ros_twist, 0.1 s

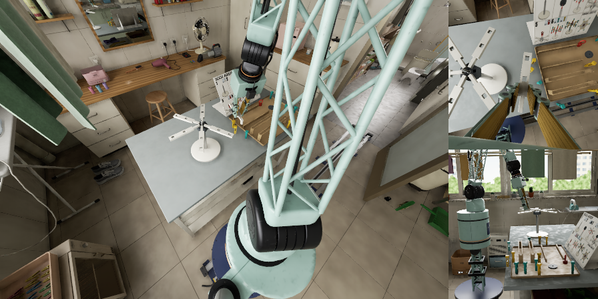R 494 -299 1137, 26 -10 -96, -35 -94 0, 25. Base. Camera 39 163 1643, 48 -38 -79, -62 -78 0

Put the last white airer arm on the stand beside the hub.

twist: {linear: {x: 0.024, y: 0.030, z: 0.019}, angular: {x: 0.00, y: 0.03, z: -0.43}}
gripper: {position: 0.000}
cmd_vel: {linear: {x: 0.000, y: 0.000}, angular: {z: 0.00}}
